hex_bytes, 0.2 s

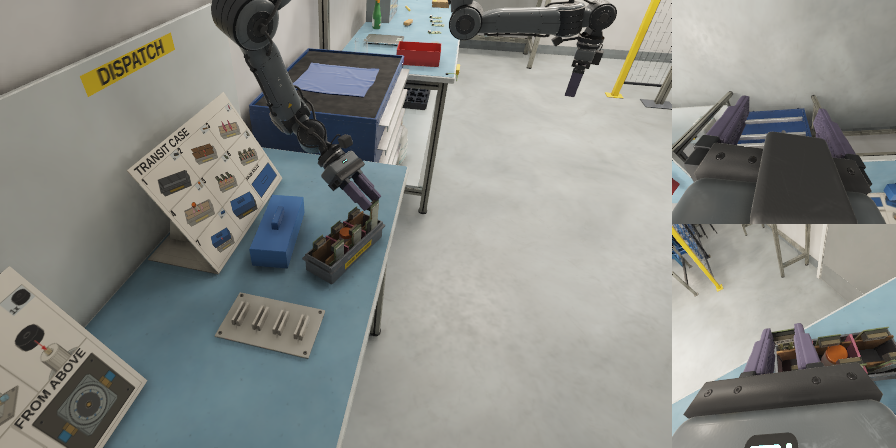R 78 584 797, 66 54 -51, -61 -1 -79, 30. L 746 496 1277, 0 100 0, -50 0 -86, 94. Base. Camera 708, 0 64 77, 100 1 0

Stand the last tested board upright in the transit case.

7A27FD844800800800BE3800800800800800800000800800800
